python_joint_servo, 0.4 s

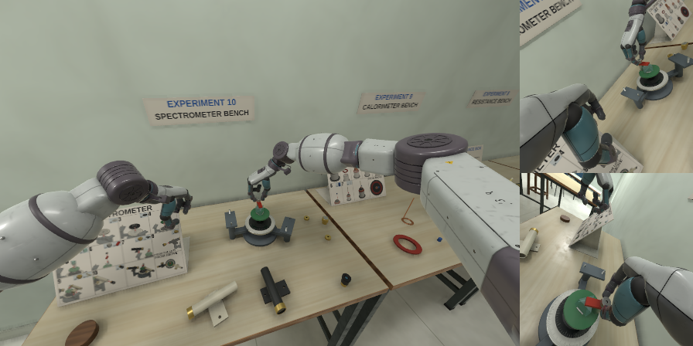R joints 106 33 -110 70 133 -52 -61, 804 -108 1054, -1 0 -100, 16 99 0, 6, tips 17 40 153, 26 77 155, 9 56 87. L joints 62 53 -45 120 55 -80 34, 642 196 1117, 1 0 -100, -94 34 -1, 18, tips 24 -31 133, 25 -86 135, 9 -54 93. Torso joints 551. Base. Head -9 29. Camera 142 -14 1558, 87 -13 -48, -15 -99 0
right.servo_j([1.845, 0.574, -1.927, 1.227, 2.322, -0.912, -1.058])
right.gripper.move(0.006)
right.move_thumb(0.017, 0.040, 0.153)
right.move_index(0.026, 0.077, 0.155)
right.move_middle(0.009, 0.056, 0.087)
left.servo_j([1.082, 0.926, -0.790, 2.096, 0.951, -1.392, 0.588])
left.gripper.move(0.018)
left.move_thumb(0.024, -0.031, 0.133)
left.move_index(0.025, -0.086, 0.135)
left.move_middle(0.009, -0.054, 0.093)
torso.move(0.551)
base.move(0.000, 0.000, 0.000)
head.move(-0.150, 0.503)

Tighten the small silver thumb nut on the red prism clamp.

right.servo_j([1.846, 0.574, -1.928, 1.228, 2.321, -0.912, -1.057])
right.gripper.move(0.012)
right.move_thumb(0.021, 0.037, 0.153)
right.move_index(0.024, 0.083, 0.155)
right.move_middle(0.009, 0.055, 0.087)
head.move(-0.152, 0.503)
